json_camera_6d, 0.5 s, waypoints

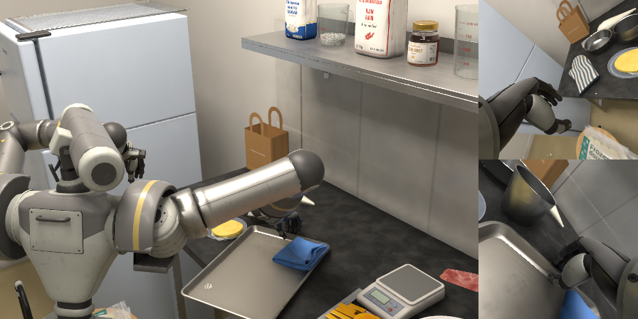R 143 223 1616, 22 84 49, 51 -53 68, 17, tips 13 25 104, 18 54 105, 3 55 105, -10 54 102, -24 55 92. L -301 56 1546, -2 90 44, -21 43 -88, 37, tips 12 -15 104, 18 -64 105, 3 -64 105, -11 -65 103, -23 -66 92. Camera 886, -5 -91 -41
{"right": {"position": [0.143, 0.223, 1.616], "rotation": [-0.832, -0.097, 0.545, 0.507, -0.530, 0.680], "gripper": 0.017, "thumb": [0.013, 0.025, 0.104], "index": [0.018, 0.054, 0.105], "middle": [0.003, 0.055, 0.105], "ring": [-0.010, 0.054, 0.102], "little": [-0.024, 0.055, 0.092]}, "left": {"position": [-0.301, 0.056, 1.546], "rotation": [0.977, 0.112, -0.182, -0.212, 0.430, -0.878], "gripper": 0.037, "thumb": [0.012, -0.015, 0.104], "index": [0.018, -0.064, 0.105], "middle": [0.003, -0.064, 0.105], "ring": [-0.011, -0.065, 0.103], "little": [-0.023, -0.066, 0.092]}}

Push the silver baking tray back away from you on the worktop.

{"right": {"position": [0.143, 0.223, 1.616], "rotation": [-0.832, -0.097, 0.546, 0.507, -0.530, 0.680], "gripper": 0.004, "thumb": [0.013, 0.030, 0.104], "index": [0.017, 0.047, 0.105], "middle": [0.003, 0.046, 0.105], "ring": [-0.010, 0.044, 0.102], "little": [-0.023, 0.044, 0.092]}, "left": {"position": [-0.301, 0.056, 1.546], "rotation": [0.977, 0.112, -0.181, -0.212, 0.430, -0.878], "gripper": 0.037, "thumb": [0.012, -0.015, 0.104], "index": [0.018, -0.064, 0.105], "middle": [0.003, -0.064, 0.105], "ring": [-0.011, -0.065, 0.103], "little": [-0.023, -0.065, 0.092]}}
